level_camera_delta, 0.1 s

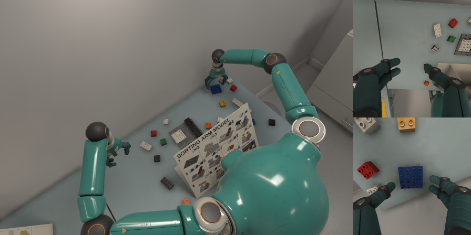R 141 1080 859, 0 100 0, -97 0 -23, 70, tips 0 -44 144, 12 43 145, -12 43 145. L -323 868 333, 0 100 0, 81 0 59, 49, tips 0 34 145, 12 -32 146, -12 -32 146. Base. Camera 1932, -8 86 51, 100 9 0

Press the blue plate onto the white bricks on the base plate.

R502508503500500500501t500500500i500500500m500500499 L500500500500500500501t500500500i500500500m500500500
